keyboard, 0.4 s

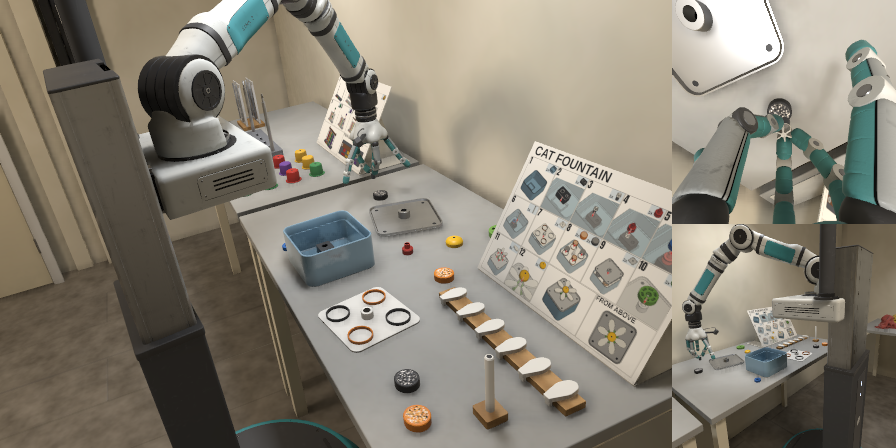R 25 584 1474, 1 100 0, -32 0 95, 13, tips 0 -14 146, 93 -30 144, 8 12 146, -8 12 146, -95 -31 143. Base. Camera 686, -6 45 89, 99 14 0

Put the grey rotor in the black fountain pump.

> a27 r18 s52 e17 x13 index -2 1 1
